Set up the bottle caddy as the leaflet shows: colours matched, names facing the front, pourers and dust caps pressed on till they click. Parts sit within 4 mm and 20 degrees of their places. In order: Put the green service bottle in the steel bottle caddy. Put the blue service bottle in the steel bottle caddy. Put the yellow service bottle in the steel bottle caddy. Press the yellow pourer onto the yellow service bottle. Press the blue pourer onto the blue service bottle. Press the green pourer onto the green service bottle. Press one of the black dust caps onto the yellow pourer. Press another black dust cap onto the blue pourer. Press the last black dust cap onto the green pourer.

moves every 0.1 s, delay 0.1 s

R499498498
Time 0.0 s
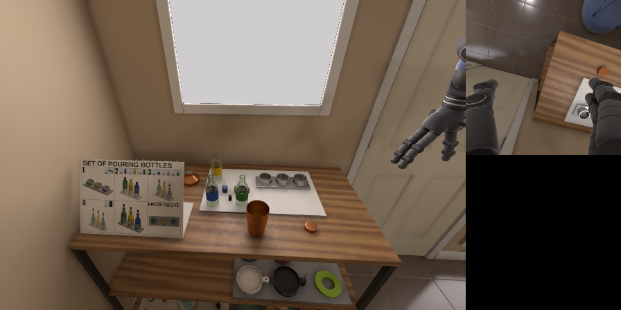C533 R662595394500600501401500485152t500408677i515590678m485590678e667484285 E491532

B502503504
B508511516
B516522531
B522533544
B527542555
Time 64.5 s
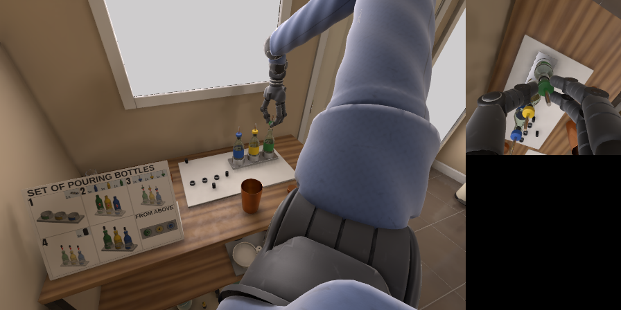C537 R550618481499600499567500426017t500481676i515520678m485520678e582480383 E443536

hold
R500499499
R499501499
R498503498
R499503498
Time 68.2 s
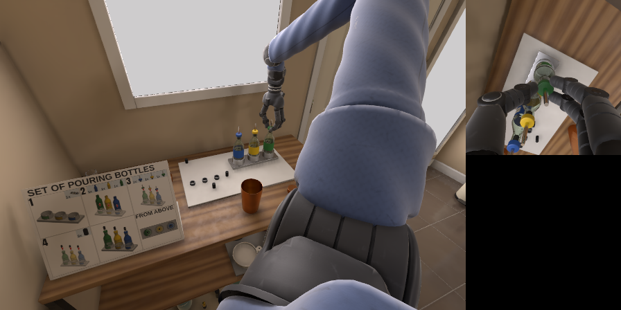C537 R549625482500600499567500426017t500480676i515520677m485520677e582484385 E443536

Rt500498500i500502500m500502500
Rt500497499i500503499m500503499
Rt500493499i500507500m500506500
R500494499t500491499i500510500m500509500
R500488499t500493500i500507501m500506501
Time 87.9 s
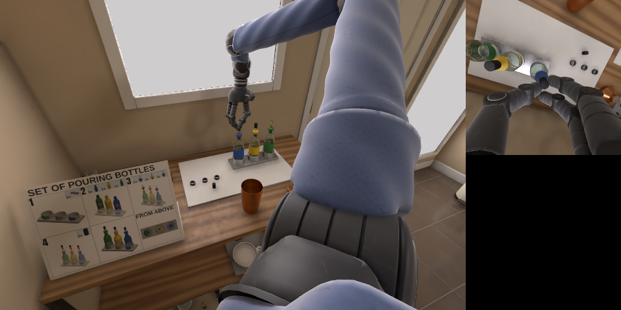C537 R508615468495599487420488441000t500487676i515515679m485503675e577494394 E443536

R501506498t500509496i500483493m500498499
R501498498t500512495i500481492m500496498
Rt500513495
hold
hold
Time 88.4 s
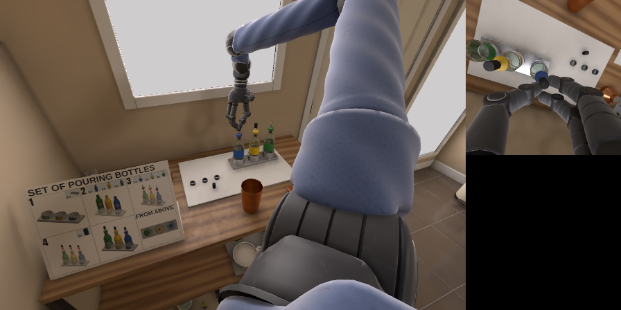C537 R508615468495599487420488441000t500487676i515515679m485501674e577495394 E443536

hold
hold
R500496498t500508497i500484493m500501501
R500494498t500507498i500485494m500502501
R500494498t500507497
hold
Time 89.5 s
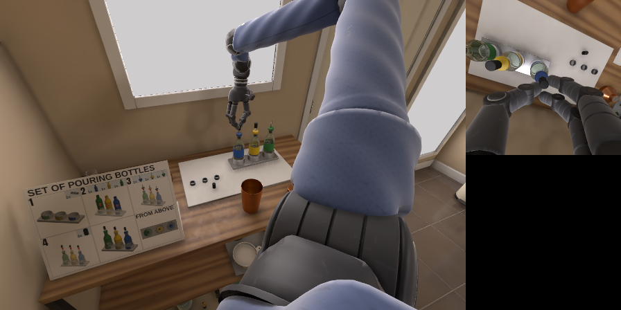C537 R508614468495599487420488441000t500486677i515515679m485502675e577494393 E443536

Rt500498500i500502500m500502501
R500500498t500497500i500503500m500504500
Rt500497500i500504500m500505500
Rt500493500i500507499m500512501
Rt500486500i500513499m500521502
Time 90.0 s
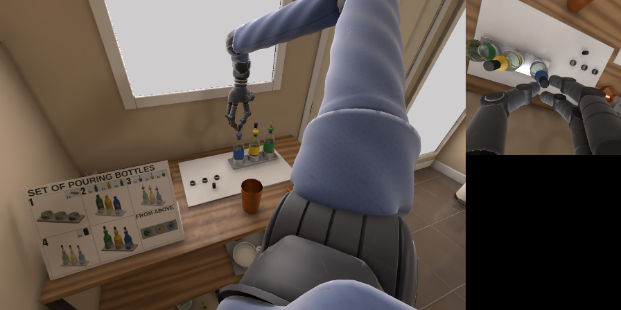C537 R508615468495599487420488441008t500482677i515519680m485506675e577494394 E443536

Ri500510499m500521502
R501496498
R501491498m500508501
R500484498
R500477498
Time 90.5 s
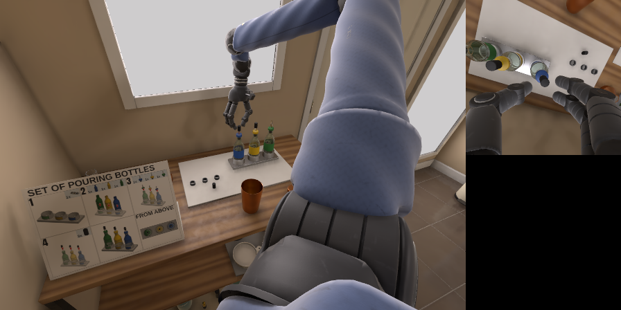C537 R508613468495599487420488441038t500469677i515530678m485529678e577494393 E443536

R497475493
R491479484501500500500
R486488475502500499500
R482498469502500499500
R479510465502500499500
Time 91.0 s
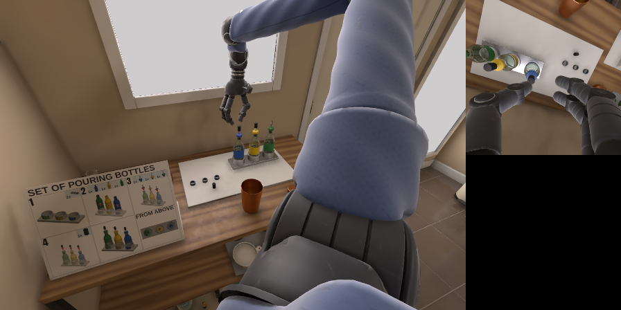C537 R503605461495599489420490441038t500469677i515530678m485529678e579489390 E443536

R478522463503500499500
R478531463503500499500
R479537464502500499500
R480540467502500500500
R482543469502500500500
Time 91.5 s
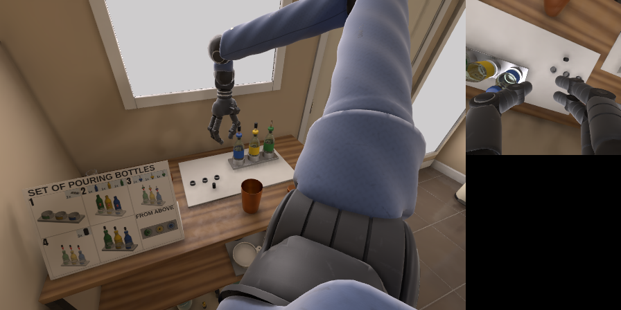C537 R492620443498600494420495440039t500469677i515530678m485529678e582495392 E443536

R483544470502500500500
R484545471502500500500e488521515
R485545473502500500500
R485545474502499500500
R487541477502499501500
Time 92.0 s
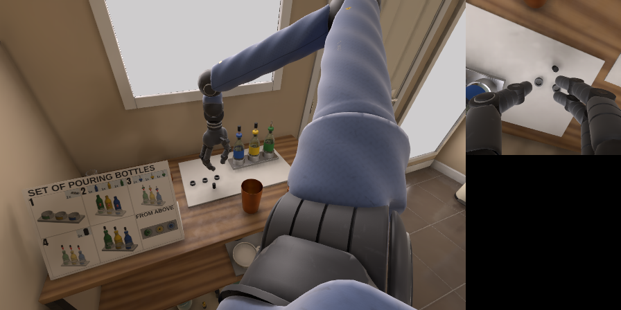C537 R483645428500600498420499440039t500469677i515530678m485529678e575505400 E443536

R489535481502500501500
R494523486
R497509493
hold
hold
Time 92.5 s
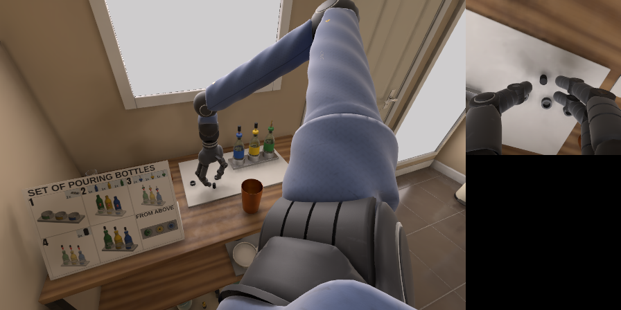C537 R479659422500600500420500440039t500469677i515530678m485529678e568511405 E443536

hold
R500505500t500506499i500494499m500495500
R499512501
R500514501t500506500i500495500
R500511500t500504500i500496500m500495500
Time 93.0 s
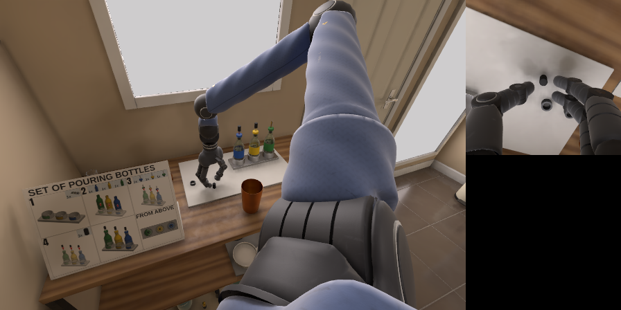C537 R478662422499600500420499440030t500474676i515525678m485526678e566512406 E443536

R501507498t500504500i500496500m500496500
R500503498501500500500t500505500i500495500m500495500
Rt500505500i500496500m500495500
Rt500504500i500496500m500495500
Rt500505500i500495500m500495500
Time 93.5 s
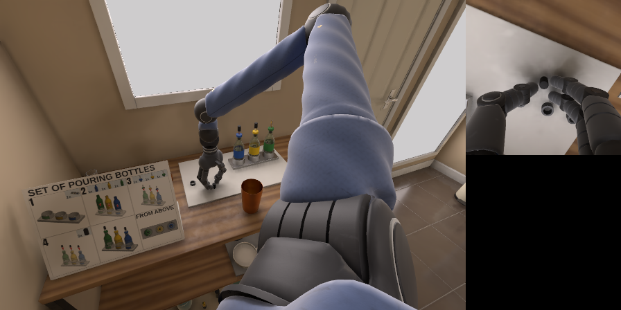C537 R478666422500600500420500440017t500480676i515520678m485519678e565514407 E443536

Rt500505500m500495500
Ri500495500m500495500
Rt500499500i500500501m500495500
Rt500499500i500501500m500495500
R501498499i500500499m500495500
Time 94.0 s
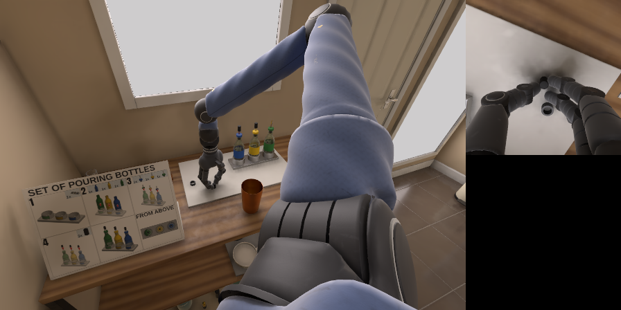C537 R478666422500600500420500440009t500483677i515517679m485512678e565514407 E443536

R501495499m500495500
R500490498t500508497i500492498m500496498
R500483498t500516493i500486495m500491495
R501476500t500522490i500481493m500487493
R508470505t500518491i500481492e522499493
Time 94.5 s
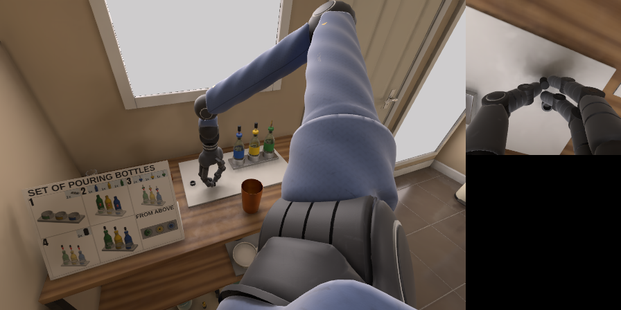C537 R478661422499600500420500440000t500488675i515516678m485503675e566513406 E443536

R516467510499500500500i500479491e531503491
R521467514498500500500i500478491e529497489
R522468516t500516493e514477486
R524467518499501499500e502457481
R528463521499501500500e504456478
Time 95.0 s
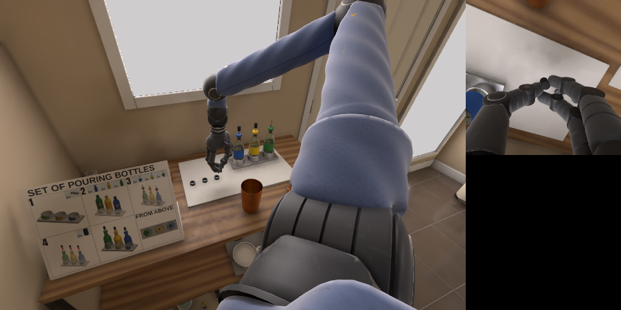C537 R487645429498600499420498440000t500489675i515517678m485500674e579508399 E443536

R532461524498501500500e513469479
R535462525498501500500
R536464527498501500500
R536465528498501500500
R536467527498501500500
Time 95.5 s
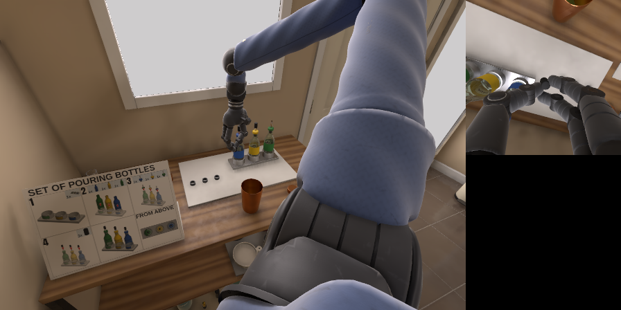C537 R505625443497600495419495441000t500489675i515517679m485500674e586491388 E443536

R537468527498501500500
R538469528499501500500i500477490m500493497e499486491
R539471530499502500500
R540475531498502500500
R540480533498502500500
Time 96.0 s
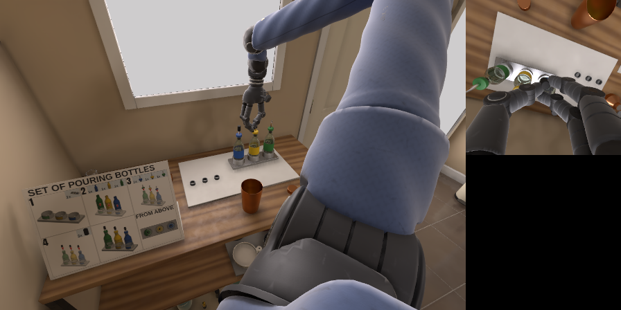C537 R526610460495600492418491444000t500489675i515517678m485500674e590483381 E443536

R540484535498502500500
R539490535498502500500
R536495534499502500500
R531500529499501500500
R523503522500501500500
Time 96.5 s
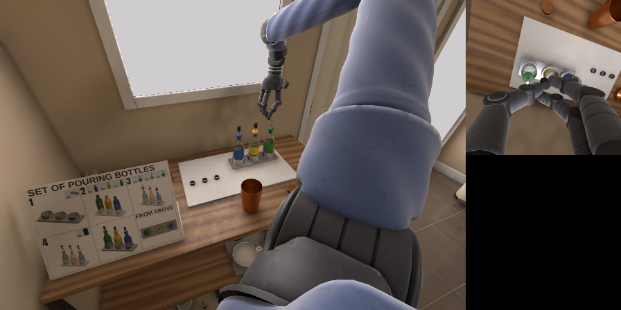C537 R546605479493599487416488447000t500489675i515516678m485500674e584483383 E443536

R512506511
R504505501
R500501497
hold
Rt500515493i500476489
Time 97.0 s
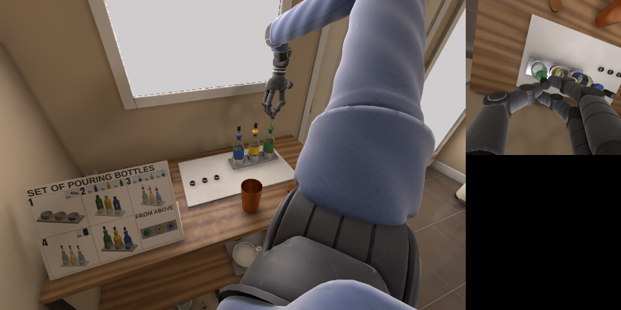C537 R550607483493599487416488448000t500489675i515516678m485500674e582486386 E443536

hold
R500500499
R499501499
R498502499
R498502499
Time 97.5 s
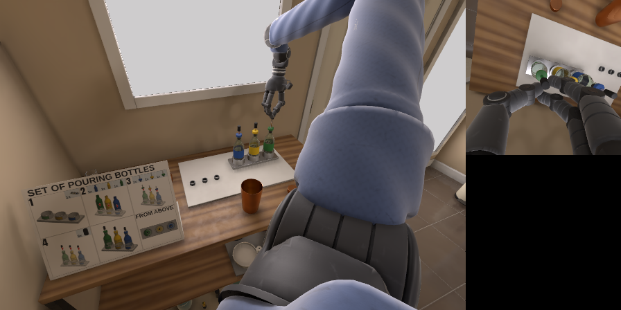C537 R550608483494599487416488448000t500489675i515516678m485500674e582486387 E443536

R499502498
R500503498
R501504498
R500504498
R500504498
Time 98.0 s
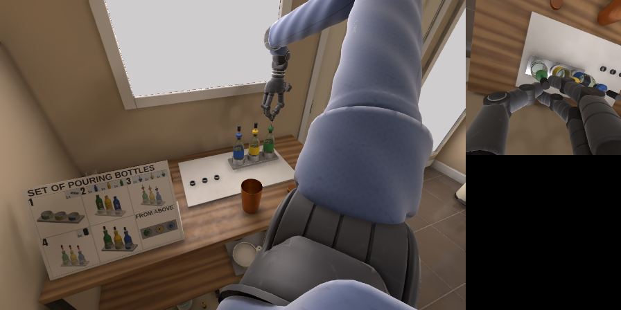C537 R550611484494599487416488448000t500489675i515516678m485500674e582488388 E443536

R500504498
R500504498
R500504498
R500503498
R500503498
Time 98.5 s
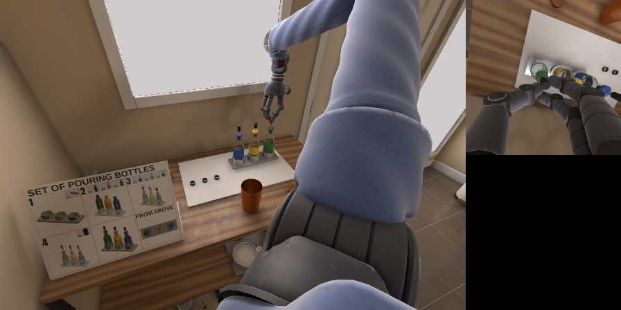C537 R549614484494599487416488448000t500489675i515516678m485500674e583490389 E443536

R500504498
R501504498
R501504498
R500506498
R501498498t500514494i500475489
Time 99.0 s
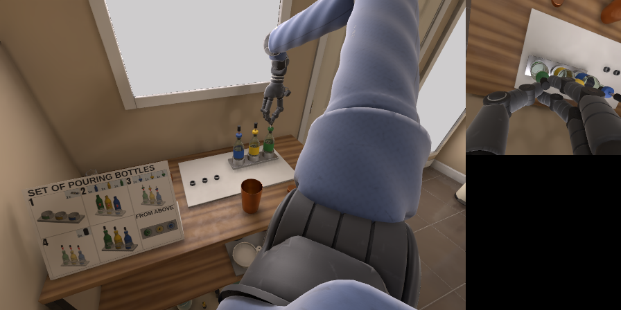C537 R549616484494599488416488448000t500489675i515516678m485500674e583491390 E443536

R501497498
R500499498
hold
hold
hold
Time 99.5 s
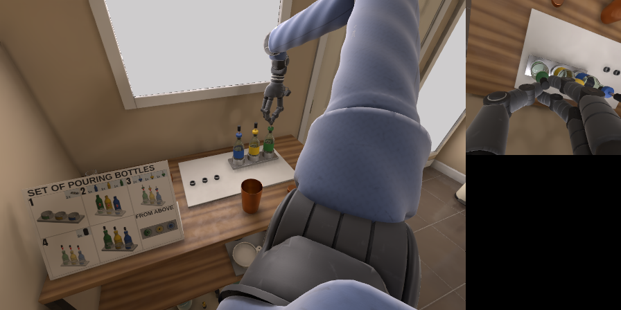C537 R549615484494599487416488448000t500488675i515516678m485500674e583491389 E443536

R500496498
R500494498
hold
hold
hold
hold
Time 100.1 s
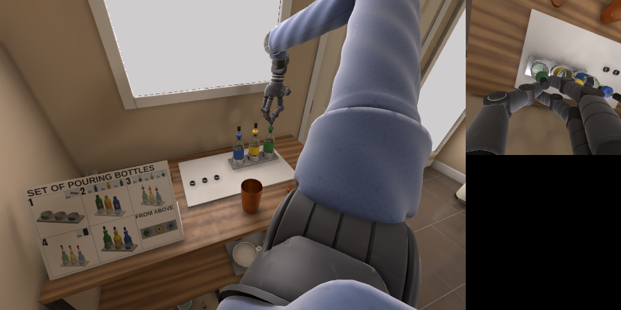C537 R549615483494599488416488448000t500488676i515516678m485499674e583490388 E443536

hold
R500499498t500511496i500481492m500496498
R500501498t500504498i500493497m500498499
Rt500499500i500501500m500501500
Rt500498500i500502500m500502500
Rt500497500i500503500m500504500
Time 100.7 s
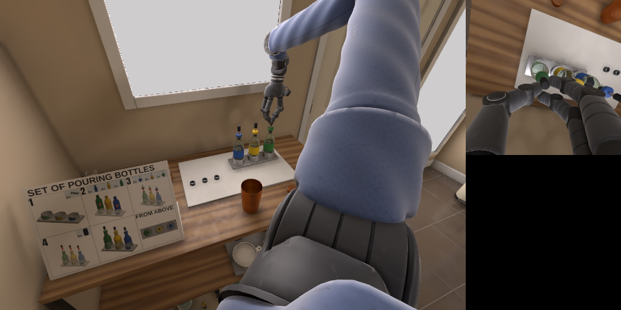C537 R549615484494599488416488448000t500487676i515518679m485500674e583490389 E443536

Rt500496500i500503500m500505500
Rt500486500i500512499m500520502
Rt500479500i500519499m500529503
R500494498m500527503
R500488498t500489500i500508500m500518502
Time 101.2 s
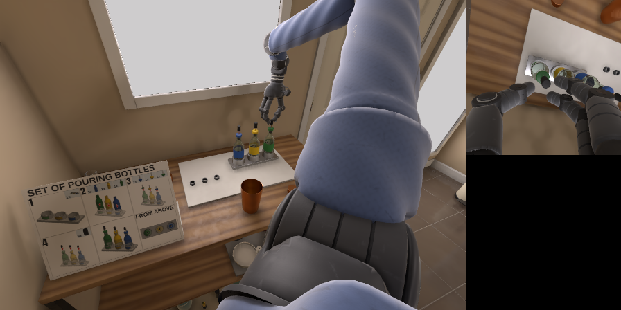C537 R549615484494599487416488448035t500470676i515532678m485522676e583491389 E443536

R500480498i500501500
R502474497m500504501
R506469492501500500500
R511466486503500499500
R517463481504500498500
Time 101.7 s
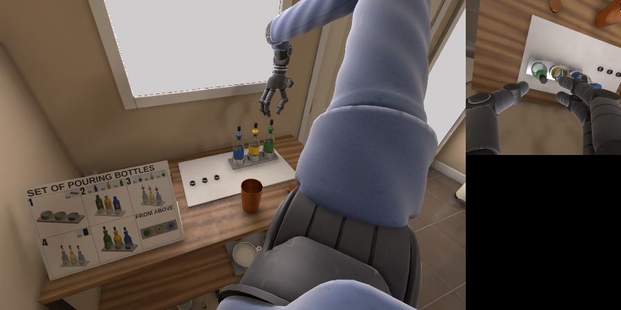C537 R551603482494599489416489447050t500463676i515536678m485535678e583485385 E443536

R520463478504500497500
R520465478505500497500
R519468479505500497500
R518473481504500498500
R514479484502500498500
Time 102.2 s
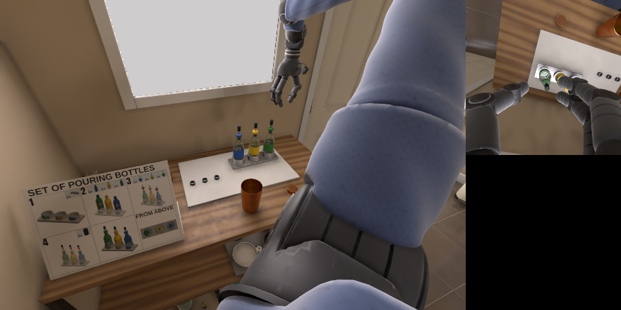C537 R561586472498600499415498447050t500463676i515536678m485535678e594472369 E443536

R508488490501500499500
hold
R501499499
hold
hold
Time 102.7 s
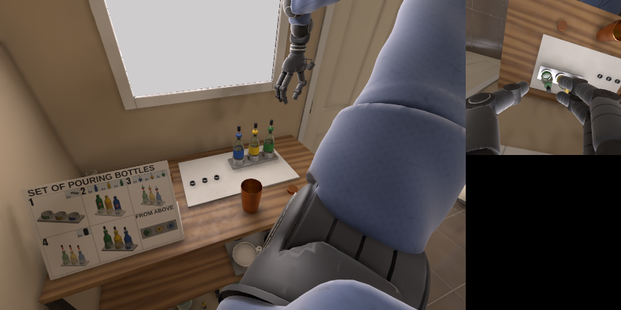C537 R564582470499600500415499447050t500463676i515536678m485535678e597468363 E443536

hold
hold
hold
hold
hold
hold
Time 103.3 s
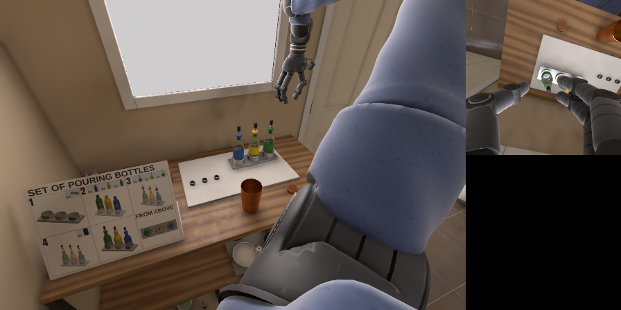C537 R564582469499600500415499447050t500463676i515536678m485535678e596468363 E443536

hold
hold
hold
R500498498
hold
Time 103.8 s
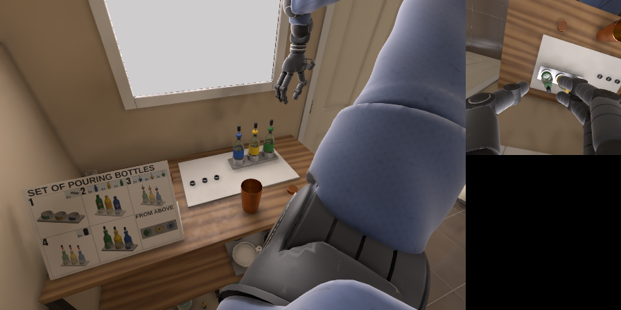C537 R564582469499600500415499447050t500463676i515536678m485535678e597468363 E443536

hold
hold
hold
hold
hold
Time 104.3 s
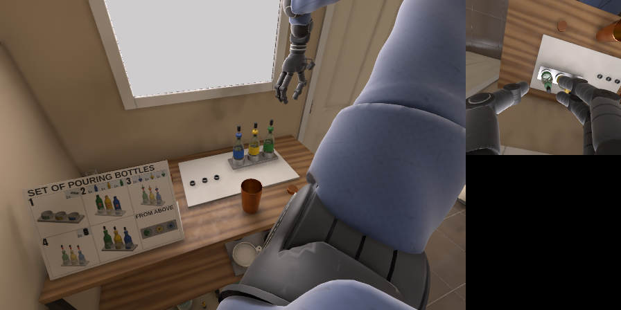C537 R564582469499600500415499447050t500463676i515536678m485535678e597468363 E443536

done
